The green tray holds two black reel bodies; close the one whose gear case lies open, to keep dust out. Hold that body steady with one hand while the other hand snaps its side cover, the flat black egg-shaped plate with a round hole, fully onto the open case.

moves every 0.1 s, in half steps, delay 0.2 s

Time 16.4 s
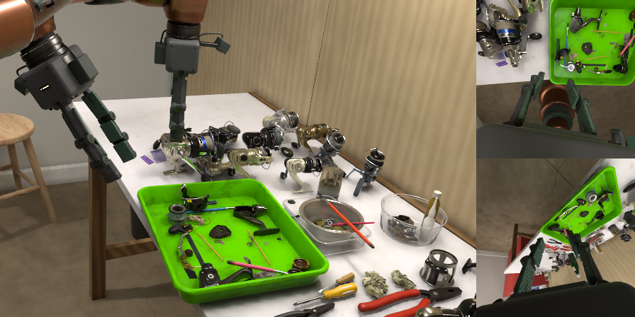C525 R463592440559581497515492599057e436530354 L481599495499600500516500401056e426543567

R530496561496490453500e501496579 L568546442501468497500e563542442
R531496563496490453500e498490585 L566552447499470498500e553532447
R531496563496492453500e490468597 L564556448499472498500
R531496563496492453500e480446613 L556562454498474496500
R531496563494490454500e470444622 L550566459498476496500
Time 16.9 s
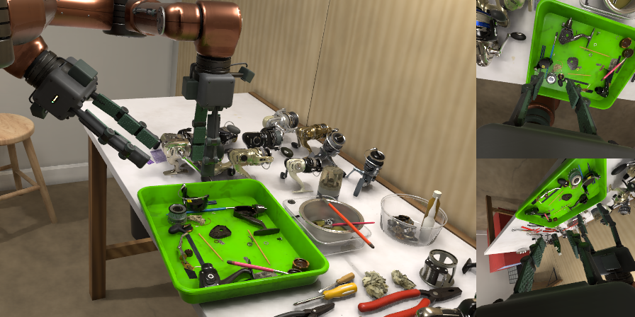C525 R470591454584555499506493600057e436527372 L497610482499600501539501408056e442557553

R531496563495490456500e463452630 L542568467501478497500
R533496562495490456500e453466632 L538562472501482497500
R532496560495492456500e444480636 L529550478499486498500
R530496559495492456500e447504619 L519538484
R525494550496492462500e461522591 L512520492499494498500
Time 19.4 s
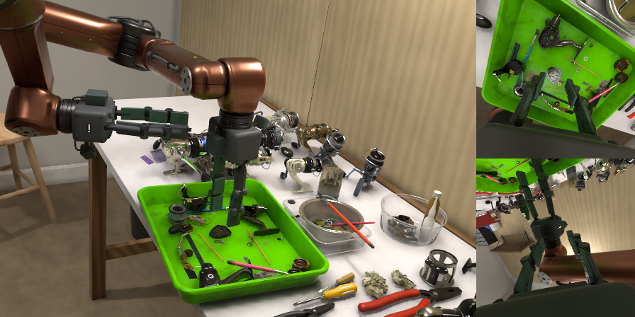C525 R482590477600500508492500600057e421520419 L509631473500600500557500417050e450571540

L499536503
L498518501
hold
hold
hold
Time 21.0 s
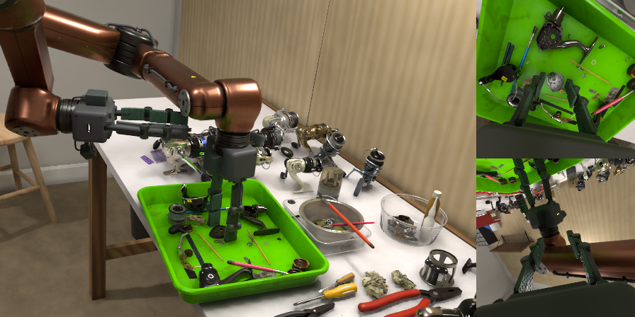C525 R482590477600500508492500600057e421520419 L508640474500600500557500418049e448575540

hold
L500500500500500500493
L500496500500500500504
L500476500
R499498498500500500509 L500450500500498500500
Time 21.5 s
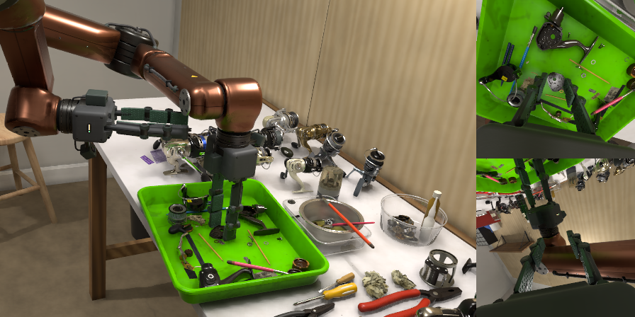C525 R482590477600500508492500600057e421520419 L509640474500600500557500417042e448575540

L502418504500484500500
L503396505500470500500
L504398509500460500500
L504414509501456502500
L505430511501456502500e511460504
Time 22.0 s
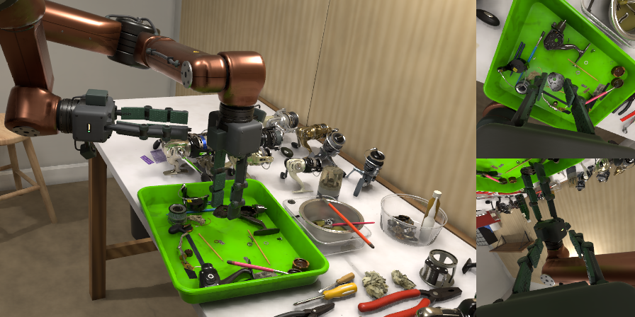C525 R482590477600500508492500600066e421520419 L509625475501600500565499424042e449570541

L505434511501454502500e510444508
L505434511500454500500e507444510
L504434509500454500500e506440508
L504434509500456500500e505440506
R500500500 L507436510500456500500e504446505
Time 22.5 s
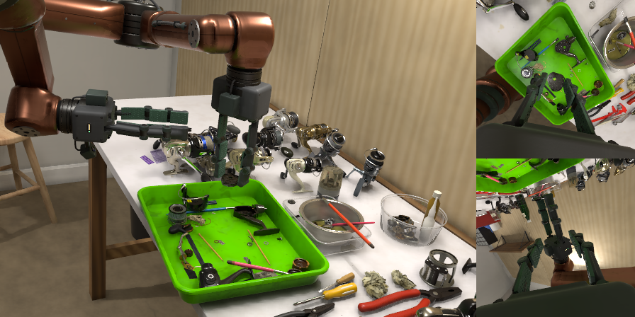C525 R482590477600500508492500600066e421520419 L510609477500600500587500452042e451560543

R504500500 L505434511500456500500e503452503
R512500501 L505434511498454501500e502446504
R522500501 L505434511500454500500e503446501
R536500501 L504436509500456500500e499444503
R563498504 L503446507500464500500e500446500
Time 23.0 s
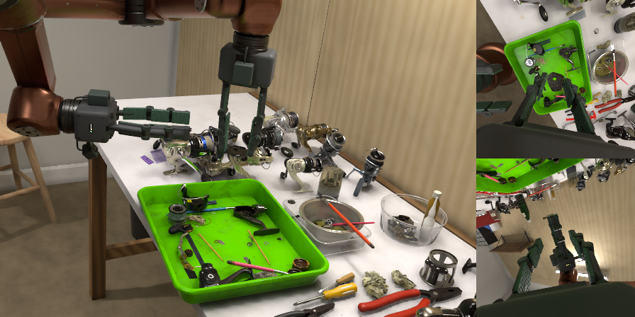C525 R483590477600500508492500600066e421520419 L511595480500600500599500484042e452548544

R588498505 L503458505500472500500
R603500507 L502476504500482500500
R602500506
R580500507 L500496500
R554498503
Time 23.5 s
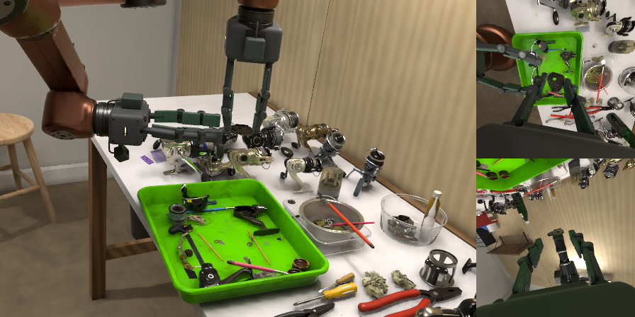C525 R500590479600500508492500600066e423524417 L512586481500600500600500508042e452538544

R528500503
hold
hold
hold
hold
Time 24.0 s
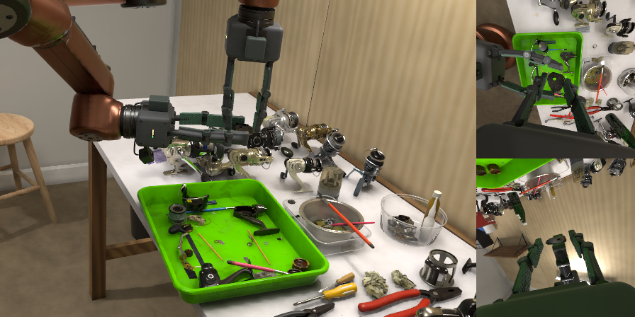C525 R510590479600500508492500600066e424527416 L512585481500600500600500508042e452538544

hold
R500498500
L499500498
hold
hold
R499500498
hold
hold
R500498500500502500478
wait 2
R499500498
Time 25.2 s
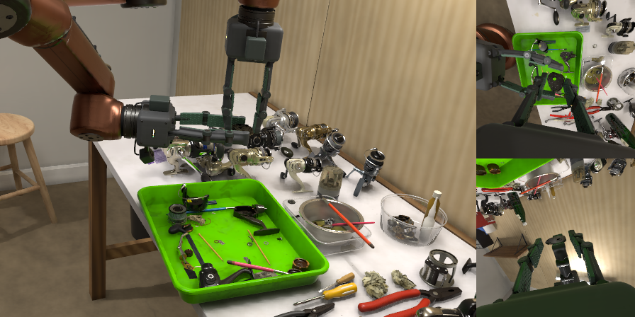C525 R510590479600500508492500600062e424527416 L512585481500600500600500508042e452538544

hold
hold
hold
R498500501500498500493
R498500501500498500504
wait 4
L499498498500502500515
L499498498500502500514
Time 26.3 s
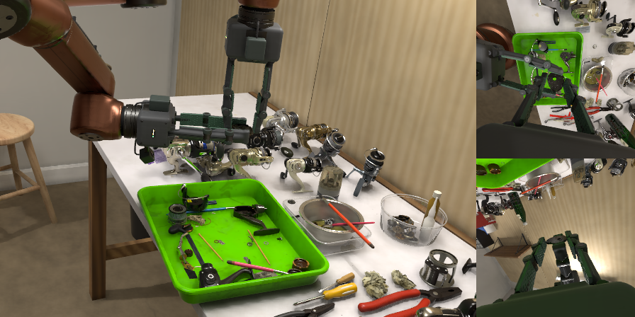C525 R510590479600500508492500600049e424527416 L512586481500600501600500508042e452538544

hold
hold
hold
hold
L498484501
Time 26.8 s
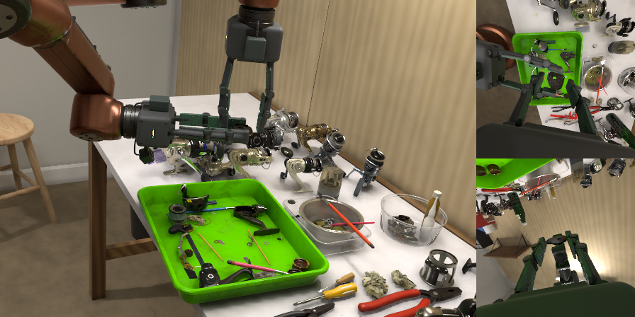C525 R510590480600500508492500600049e424527416 L512585481500600500600500508056e452538544

L497454499e499468498
R499498498 L499428494e502442490
L501420484e504428485
R499498498512500501500 L500436480500510500500e502432481
R499500498530500504500 L500464487500528500500e501456488
R500500500557500504500 L500486496500556500500
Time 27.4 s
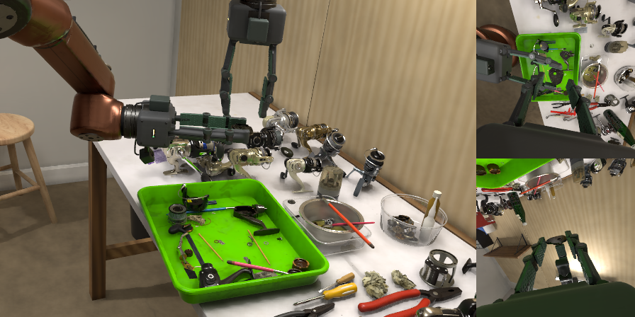C525 R510590479600500508492500600049e424527416 L513576480500600501600500508056e452530543

R500498500585500507500e514518478 L500496500500584500500
R499500498605500508500e508508488 L498498501500604500500
R499498498614500509500e500498500 L499500498500612500500
R500500500614500509500e499500503 L499500498500616500500
R498498501615500511500e502502499 L499500498500616500500
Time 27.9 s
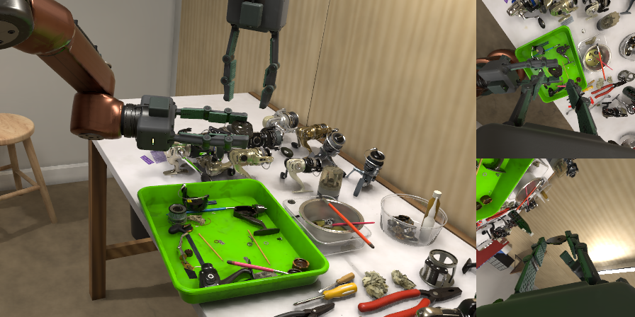C525 R510590479600501508493454589049e426530412 L513571479500600501593500463056e452525542

R498498501617500510500e501500497 L499498498500616500500
R497498499617500510500e500498500 L499498498500616500500
R499500498617500510500e500498500 L499498498500616500500
R500500500615500511500e503504497 L498500501500616500500
R500500500617500510500e500500500 L500500500502616499500
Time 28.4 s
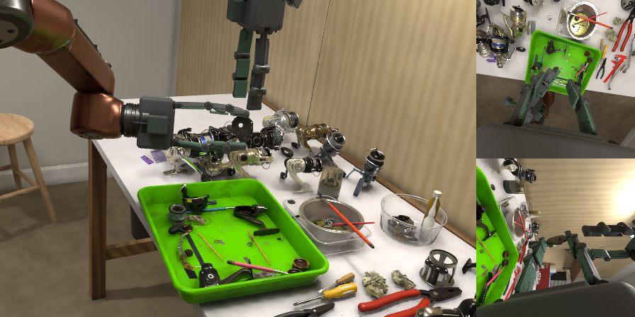C525 R510590479600501508499402520049e426529412 L513571478500600500529500404056e453527541

R499498498616500508500e500502500 L499498498502616499500
R497498499616500508500e499500503 L497500499502616499500
R499498498617500510500e502504499 L499500498500614500500e498492501
R500498500615500511500e499498503 L500500500500612500500
R499498498611500510500e498498505 L499496498500610500500e501488502
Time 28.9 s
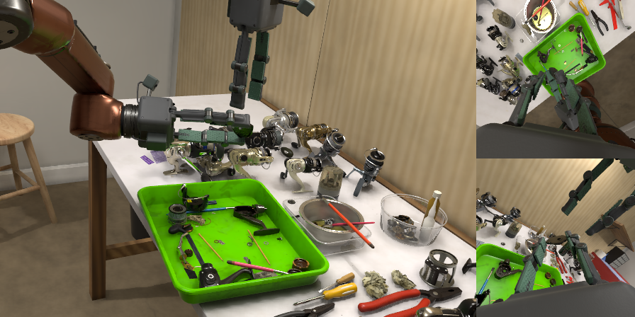C525 R510590479600500509506423436049e427530412 L513571478500600500444500417056e453529541

R499500498596500508500e496496506 L497498499500596500500
R499500498573500506500 L499498498500572500500
R498500501546500503500 L500500500502544499500
L499500498502522499500
R499498498
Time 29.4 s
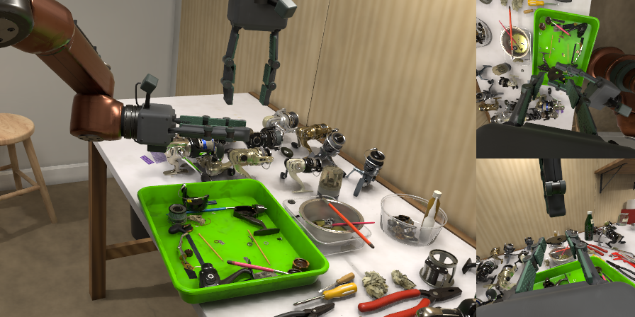C525 R510590479600500509509491401049e426529412 L513571478500600500402500480056e453527541

hold
hold
hold
L498514501500500500496
L498534501500502500500
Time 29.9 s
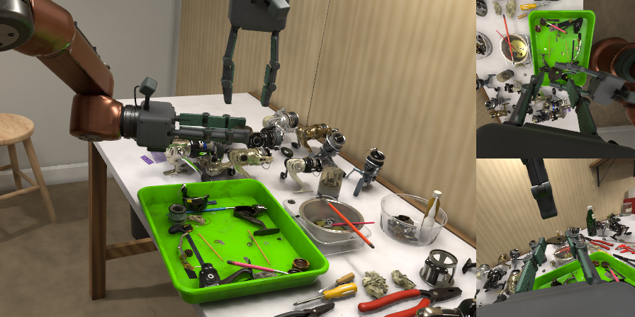C525 R510590479600500509509500400049e427530411 L513571478500600500401500489056e453528541

L496558502
R500500500 L496570502501504502500
L497562499
L497546499
L499524498
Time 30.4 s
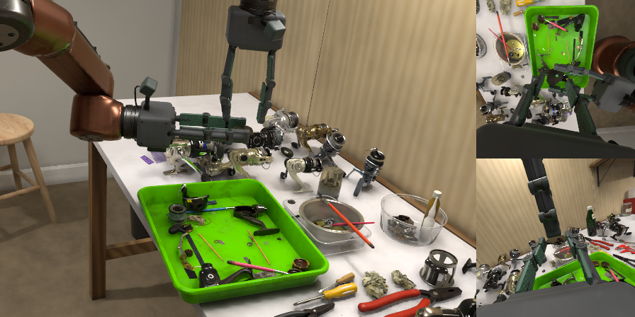C525 R510590479600500509509500400049e427530411 L512581479499600501400500491052e453531543

hold
hold
hold
L497500499500500500484
hold
hold
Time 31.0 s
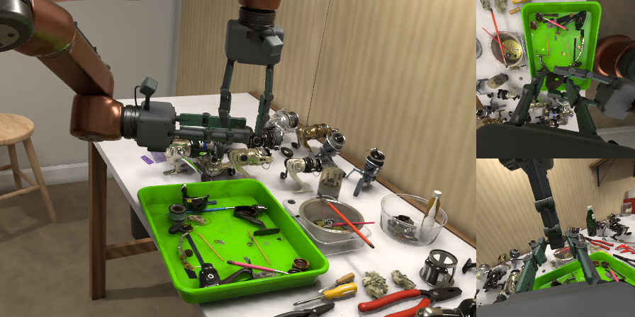C525 R510590479600500509509500400049e427530411 L512586479499600501400499491052e452533543

L500498500
hold
hold
L497500499500500500493
L497500499500500500504
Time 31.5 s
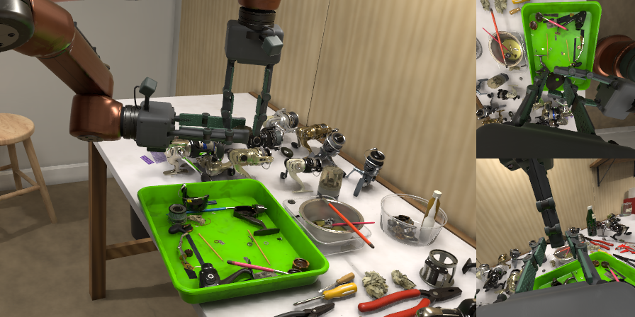C525 R510590479600500509509500400049e427530411 L512586479500600500400500491042e452533543

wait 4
R502498499500500500517
hold
hold
L500498500
hold
hold
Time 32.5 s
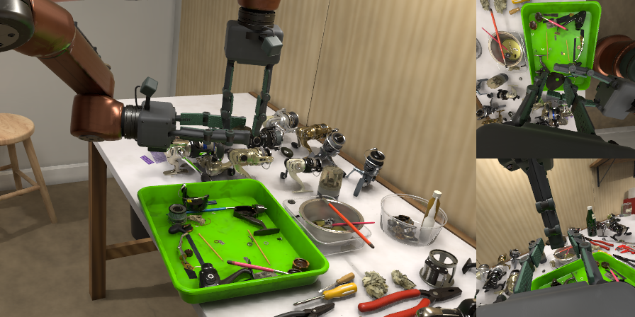C525 R510590479600500509509500400065e427530411 L512586479499600500400499491042e452533543

R486498498
R467498495
R439502493501500502500 L509496500500496500500
R413508488499498507500 L527490505500490500500
R422520483497496517500 L537492509500480500500
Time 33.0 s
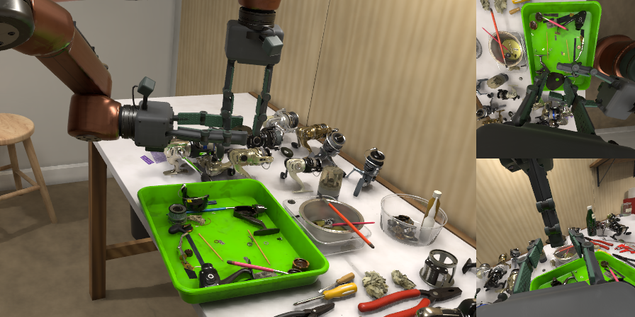C525 R508590479600500509509500400066e427529411 L512586479499600500400499491042e452533543

R459528484494492525500 L532506512502468499500
R501536482493490532460e516472453 L519520513501460497500
R521540484492488535460e516474449 L513530514501456497500
R528542485492488535460 L510530517499456498500
R531540486492488535460 L509530515500456500500
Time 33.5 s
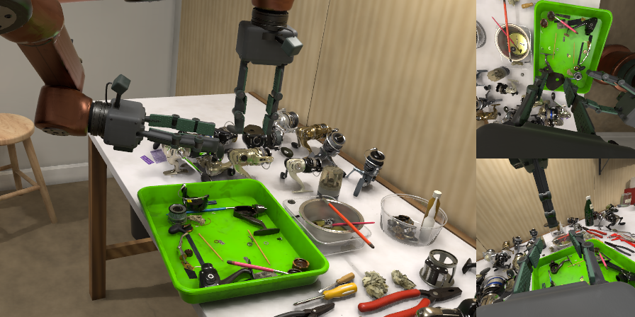C525 R496595476598514514514498401065e429523406 L518586481499600501403499474042e454534541

R533542485493488536467 L509532515500456500500
R533542485493488536500 L509532514500456500500
R534540484491486537500 L509532514500456500500
R532538483491486537500 L508530516499456498500
R534540484493486536500 L509530515499456498500
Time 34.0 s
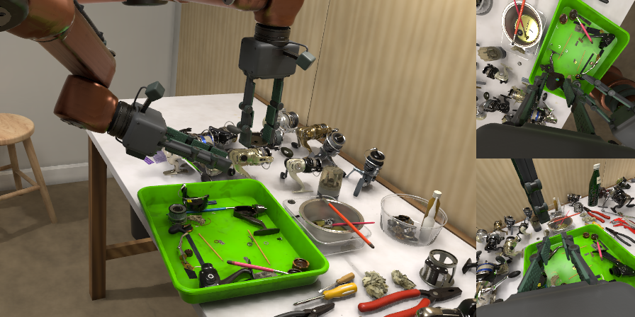C525 R503605473589540520523497403025e432521394 L521594484499600500418500443042e453537542

R536546488495488533500 L509530515500454500500
R538548491496490529500 L509530515500454500500
R540550495495490527500 L509530514500456500500e499504503
R537550498497490521500e508552498 L509532514502456499500
R537550503498494514500 L508530516502456499500
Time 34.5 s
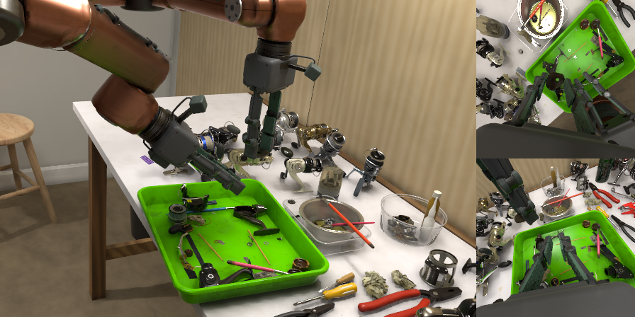C525 R511614470574563524532499405018e434524387 L523601488500600500442500418042e453539543

R534548506 L509530515499456498500
R528546509499498503500 L508532516499456498500
R524540509 L508536516499456498500
R519532507 L509536514500456500500
R512520503 L509538514500456500500
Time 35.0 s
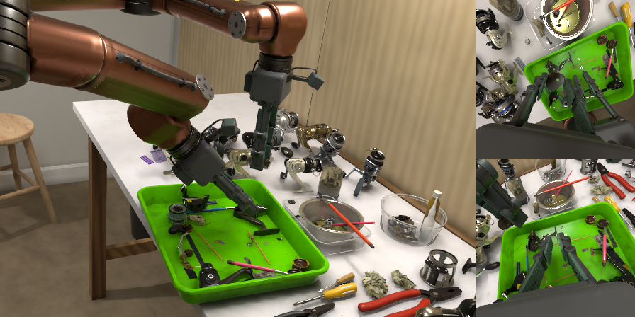C525 R519626471566571525536500407018e435537389 L525608491500600500473500404042e452541544

R506512504 L509540515500454500500
R505506502 L509542515500454500500
L509544515499456498500
L509542514499460498500
L505534511499466498500
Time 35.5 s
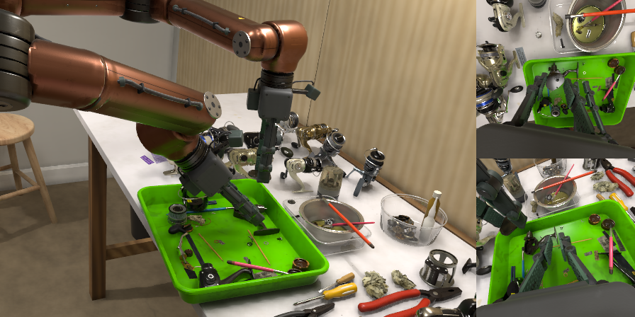C525 R522631472566571526536500407018e434543392 L527617495500600500507500400042e452545544

L503522507500476500500
L502512504502486499500
hold
hold
hold
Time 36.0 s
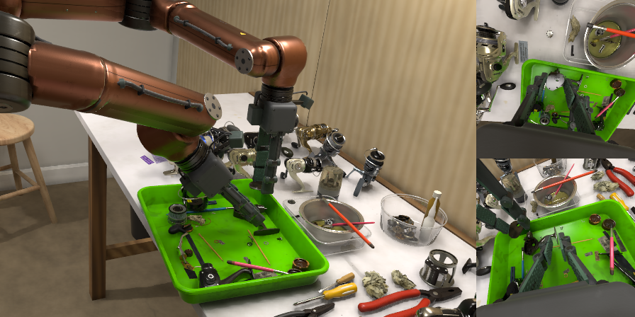C525 R522631472566571526536500407018e434544392 L528624497500600500531500405042e452548544

R503508501
R505518502
R511532504
R513536505
R513532505
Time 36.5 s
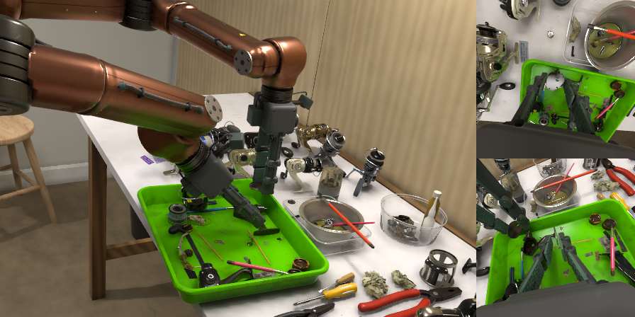C525 R523632472566571526536500407018e434545393 L528624497500600500531500405042e452548544

R511522506
R508510503
hold
hold
R499498498500500500482
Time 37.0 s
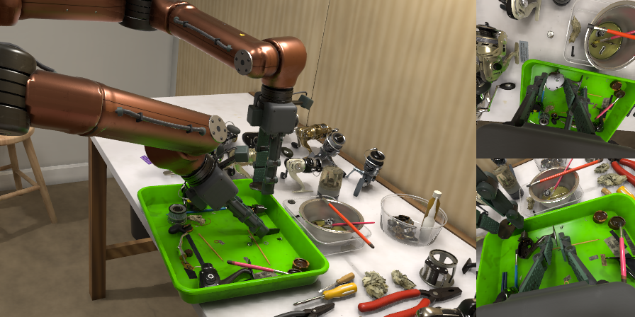C525 R526638474566571526536500407018e432553396 L528624497500600500531500405042e452548544

hold
hold
hold
R500500500
hold
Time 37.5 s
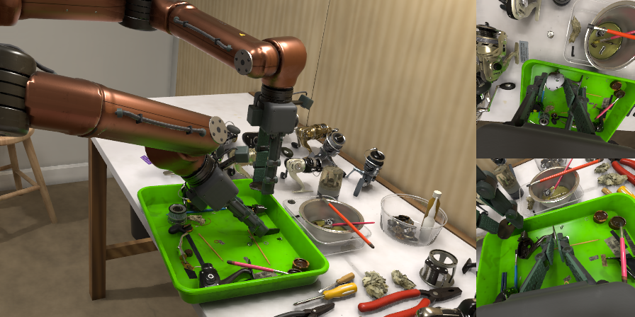C525 R526638474565571526536500407007e432553396 L528624497500600500531500405042e452548544

hold
hold
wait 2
L490508493498502501500
L479520488
L465538481498504501500
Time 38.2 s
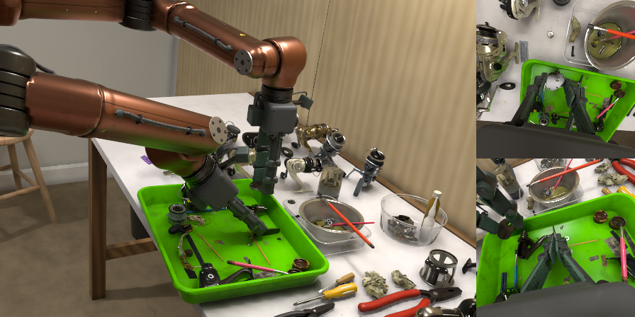C525 R526638474566571526536500407003e432554396 L528624497500600500531500405042e452548544

L459548477e490510511
L467550480
L481542487498502501500
L491526495
hold
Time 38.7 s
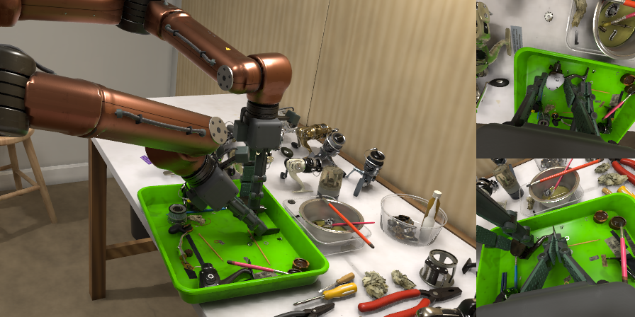C525 R526638474566571526536500407003e432554396 L522633493500600500529500404042e450550546

hold
hold
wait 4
L499500498502500499500
hold
L502502499
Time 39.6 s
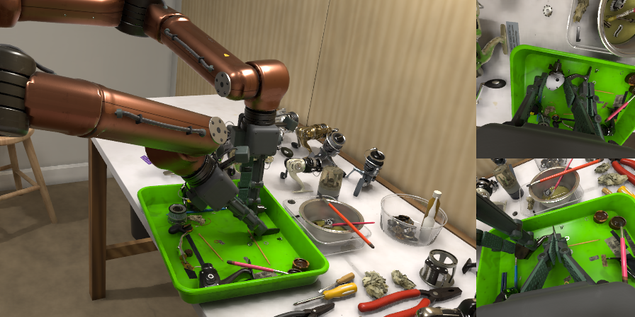C525 R526638474566571526536500407003e432554396 L521635493500600499529499404042e450552546

L503504503
L503506503
L501508502
L500506500
L499504498
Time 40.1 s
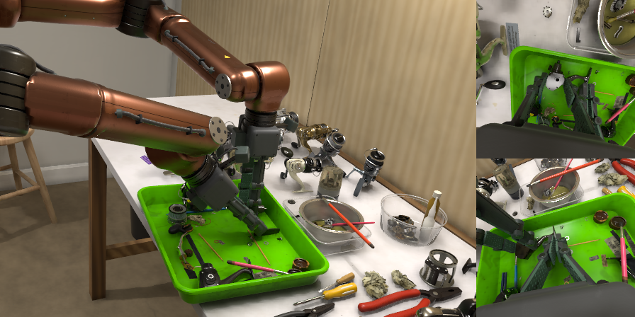C525 R526638474566571526536500407003e432554396 L521636493500600499529500404042e451552545

L501502497
hold
hold
L500502500
hold
hold
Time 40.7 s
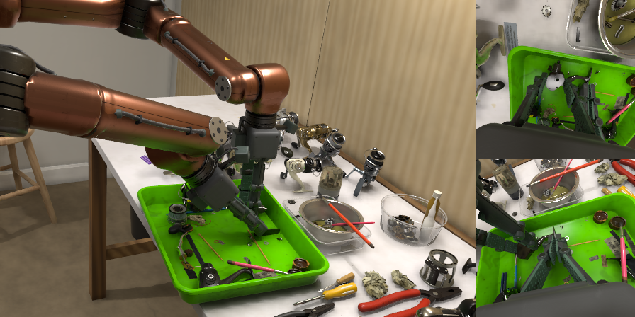C525 R526638474566571526536500407003e432554396 L522637493500600499528499404042e451553545

hold
L500500500500500500500
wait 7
L500500500500500500514
L500500500500500500507
hold
hold
L497498499
L497494497500498500500
